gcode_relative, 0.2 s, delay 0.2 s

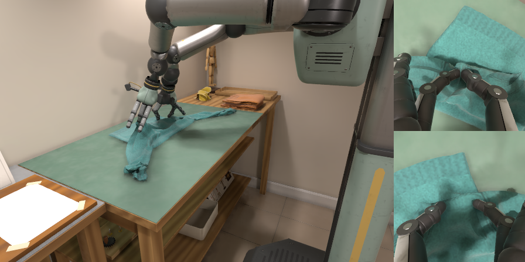R 723 -80 852, 34 -16 -93, -42 -91 0, 43, tips 0 -31 145, 23 103 129, 0 30 147, -23 101 131. L 693 117 893, 34 16 -93, 42 -91 0, 0, tips 0 11 146, 23 -81 144, 0 -5 147, -23 -87 141. Base. Camera 34 819 1207, 46 -81 -36, -87 -49 -1

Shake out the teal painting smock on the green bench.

T1 G91 G1 X-2.8 Y0.3 Z-0.2 A0.0 B0.0 C0.0 S45.7
